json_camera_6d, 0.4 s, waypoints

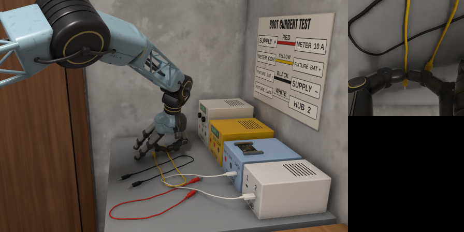R -30 128 1132, -14 83 53, -96 1 -27, 0, tips 0 -13 158, 30 110 169, 0 10 160, -30 106 170. Camera 1261, 0 -96 -28
{"arm": {"position": [-0.030, 0.128, 1.132], "rotation": [0.230, 0.550, -0.803, -0.964, 0.015, -0.267], "gripper": 0.000, "thumb": [0.000, -0.013, 0.158], "index": [0.030, 0.110, 0.169], "middle": [0.000, 0.010, 0.160], "ring": [-0.030, 0.106, 0.170]}}

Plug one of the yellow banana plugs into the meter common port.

{"arm": {"position": [-0.029, 0.110, 1.127], "rotation": [0.232, 0.551, -0.801, -0.964, 0.019, -0.265], "gripper": 0.000, "thumb": [0.000, -0.010, 0.156], "index": [0.030, 0.106, 0.171], "middle": [0.000, 0.004, 0.157], "ring": [-0.030, 0.096, 0.176]}}
